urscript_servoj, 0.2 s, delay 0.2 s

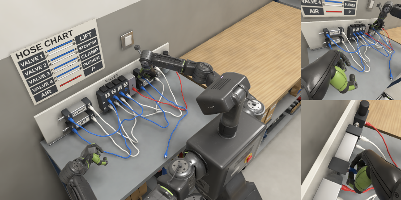R joints 92 12 -79 48 63 -93 135, 684 -137 130, 37 39 -84, -1 -91 -42, 2, tips 15 34 106, 18 58 109, 7 45 63, -10 43 55, -22 42 51. L joints 81 100 -75 109 137 -61 -1, 357 345 180, -17 -65 -74, -97 25 -1, 14, tips 17 -26 106, 17 -68 108, 6 -43 74, -10 -40 66, -22 -39 60. Torso joints 376. Base. Camera -284 616 1147, 55 -46 -70, -67 -74 -4
servoj([1.6007, 0.2154, -1.3851, 0.8406, 1.0956, -1.6252, 2.3561]) # right
rq_move(250) # right
set_thumb([0.015, 0.034, 0.106]) # right
set_index([0.018, 0.058, 0.109]) # right
set_middle([0.007, 0.045, 0.063]) # right
set_ring([-0.010, 0.043, 0.055]) # right
set_little([-0.022, 0.042, 0.051]) # right
servoj([1.4177, 1.7537, -1.3106, 1.9065, 2.3847, -1.0575, -0.0132]) # left
rq_move(217) # left
set_thumb([0.017, -0.026, 0.106]) # left
set_index([0.017, -0.068, 0.108]) # left
set_middle([0.006, -0.043, 0.074]) # left
set_ring([-0.010, -0.040, 0.066]) # left
set_little([-0.022, -0.039, 0.060]) # left
set_torso([0.376])
set_base([0.000, 0.000, 0.0000])

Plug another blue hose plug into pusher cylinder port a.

servoj([1.5790, 0.2944, -1.3875, 1.0290, 1.0430, -1.6114, 2.5041]) # right
rq_move(255) # right
set_thumb([0.020, 0.049, 0.098]) # right
set_index([0.022, 0.039, 0.096]) # right
set_ring([-0.010, 0.043, 0.056]) # right
servoj([1.4180, 1.7552, -1.3101, 1.9093, 2.3843, -1.0568, -0.0121]) # left
rq_move(216) # left
set_index([0.017, -0.068, 0.107]) # left
set_little([-0.021, -0.039, 0.060]) # left
set_base([0.000, 0.000, 0.0009])
